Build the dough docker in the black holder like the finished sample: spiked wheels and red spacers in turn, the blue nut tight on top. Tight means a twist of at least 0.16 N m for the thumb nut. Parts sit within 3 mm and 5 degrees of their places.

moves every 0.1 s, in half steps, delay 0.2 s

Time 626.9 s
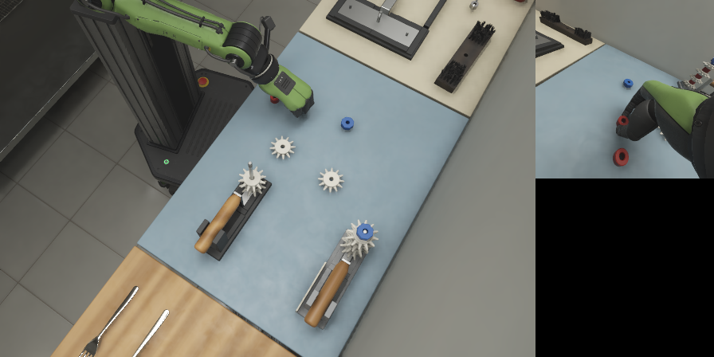C568 R514717387510598515583500444007t515532624i515564625m506544571r490540562e420652413

R480430460502514500500t500507498i501492498m500500497r500500497
R469434433502522500500t500506499i501493499m500500497r500501498
R463440419502528500500t500507498i501492498
R463444417502530500500t500508498r500501499
R463448415500532502500t500509498i501491498m500501499r500501499
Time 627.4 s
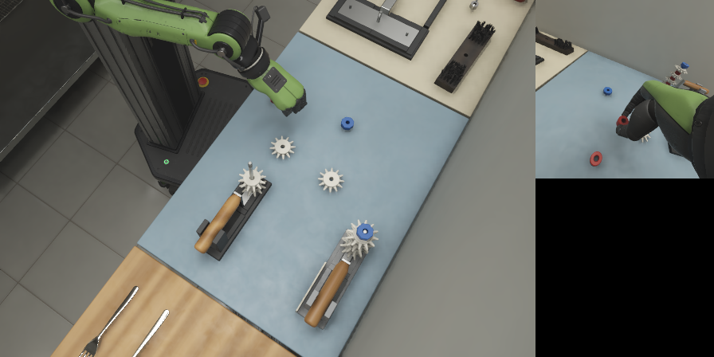C568 R508700374513598515573501432007t515531624i515564626m506544566r490541559e411649401

R463448415500536502500i501492498
R463446415500540502500m500501499
R463446415500544502500m500500499
R463446413498550502500
R465452415496552500500
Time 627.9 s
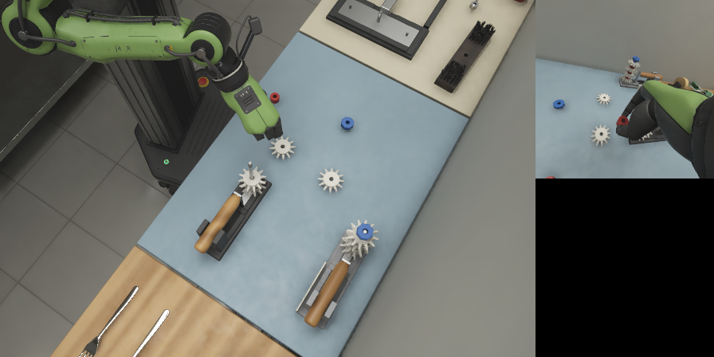C568 R497685352516598510544502410008t515532625i515564626m506545565r490542558e403640376

R470472429496544500500
R476492444496534500500
R487500469498518500500t500507498i501492498
R495500488t500505499i501494499m500500501r500500501
Rm500499502
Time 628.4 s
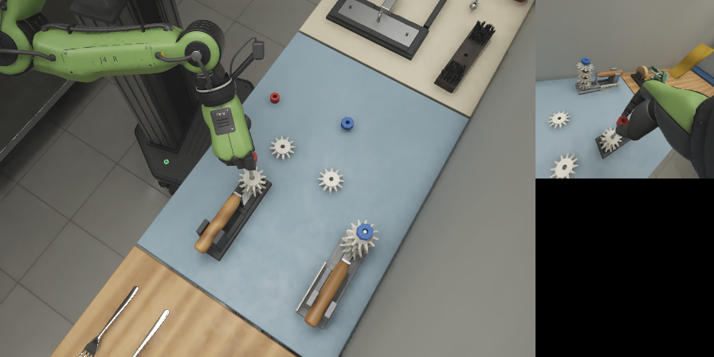C568 R490679335519598502511500401007t515532625i515564626m506545565r490542558e403632363

Ri501494498r500499502
R500500500m500500502
R498508504500496502500
R497516506500490500500
R496522504500488500500
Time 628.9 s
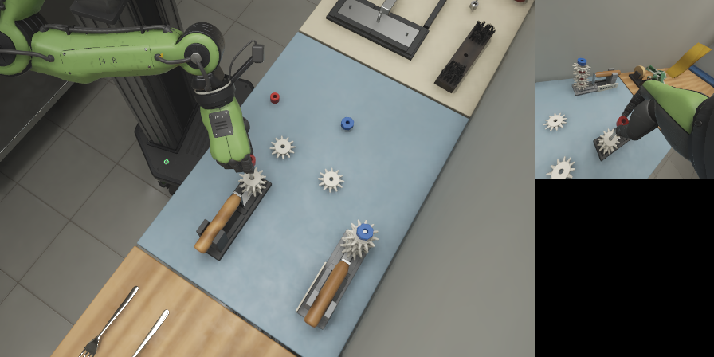C568 R490680335518598502512500401008t515531625i515563625m506544567r490541560e402632363

R498524502500486500500
R500536502500484500500
R500546500500482500500
R500554500500482500500
R500556500500480500500
